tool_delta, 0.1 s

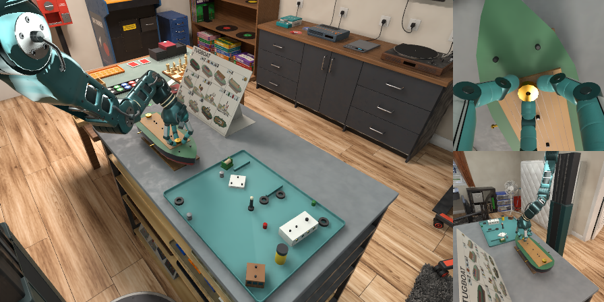R -189 652 881, -1 100 -1, -99 0 12, 25, tips 0 -22 153, 18 10 152, -18 10 152. Base. Camera 1586, 0 63 78, 100 0 0

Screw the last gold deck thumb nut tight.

R499500500500499446499t500502499i500500500m501500500 B500500499
